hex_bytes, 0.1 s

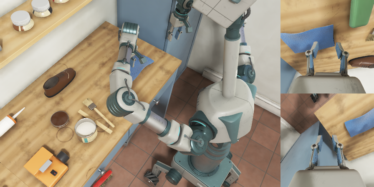R 220 915 980, -9 100 -4, -90 -10 -42, 30. L -14 956 804, -6 100 -5, -74 -8 -67, 54. Camera 1052, 4 82 56, 100 -5 0

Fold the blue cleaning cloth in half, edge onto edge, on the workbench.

7F57BA7F1854818748AF87D27FE8158697F5725712
